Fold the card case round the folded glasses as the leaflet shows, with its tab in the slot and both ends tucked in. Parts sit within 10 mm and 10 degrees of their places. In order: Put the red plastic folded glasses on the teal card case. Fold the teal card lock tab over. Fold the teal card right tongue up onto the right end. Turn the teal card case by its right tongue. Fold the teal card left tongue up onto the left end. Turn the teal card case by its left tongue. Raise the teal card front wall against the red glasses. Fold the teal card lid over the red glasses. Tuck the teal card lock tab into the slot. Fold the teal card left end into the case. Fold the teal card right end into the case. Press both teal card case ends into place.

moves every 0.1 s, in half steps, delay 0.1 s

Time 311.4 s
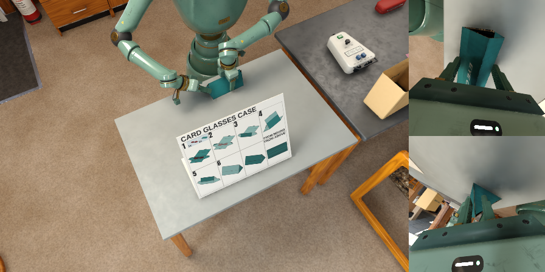C561 R489788468574566516437558552022e396738507 L511795483500600500546500411071e566731529

hold
hold
hold
hold
L499504501
hold
hold
R500500500
L499502501
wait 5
L499500501
hold
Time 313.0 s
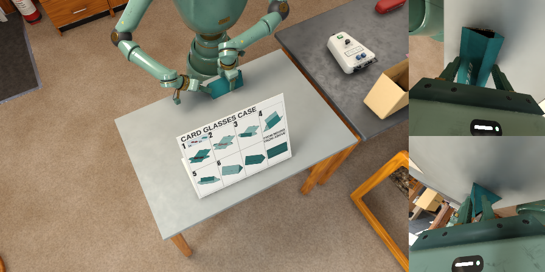C561 R489788468574566516437558552022e396738507 L511795483500600500546500411071e566731529

hold
hold
L499498501
hold
L500498500
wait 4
L501498501
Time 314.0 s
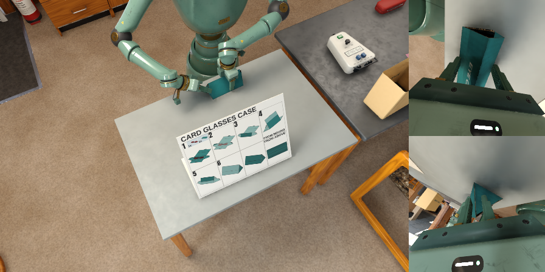C561 R489788468574566516437558552022e396738507 L511795483500600500546500411070e566731529

L501496501500500500518
L500496500
L500496500
L499492501
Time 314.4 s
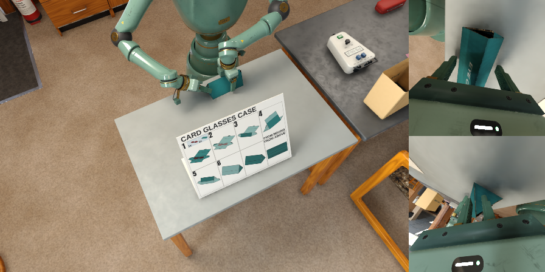C561 R489788468574566516437558552022e396738507 L511794483500600500546500411088e566731529

L500488500
L500486500
L500488500
L500492500
